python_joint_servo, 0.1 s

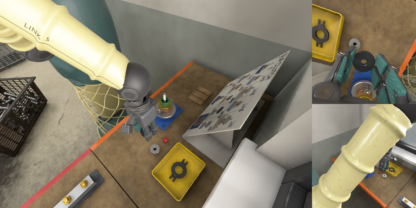R joints 146 15 22 116 -38 -42 -50, 654 -136 132, 1 0 -100, -100 -3 -1, 43. Torso joints 610. Base. Camera 874 -261 588, -47 40 -79, 71 70 -7
arm.servo_j([2.553, 0.266, 0.386, 2.025, -0.665, -0.734, -0.881])
arm.gripper.move(0.043)
torso.move(0.610)
base.move(0.000, 0.000, 0.000)

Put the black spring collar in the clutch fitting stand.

arm.servo_j([2.574, 0.238, 0.443, 2.029, -0.631, -0.761, -0.843])
arm.gripper.move(0.036)
